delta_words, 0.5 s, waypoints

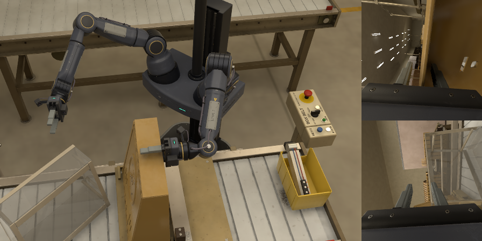R -497 1297 1077, 1 -1 -100, 0 100 -1, 40. L -109 1185 859, -99 0 -15, 0 100 0, 40. Camera 1628, 1 76 65, 100 -2 0

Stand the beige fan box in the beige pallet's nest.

R right 0 L right 111 up 4 away 45 ccw 6
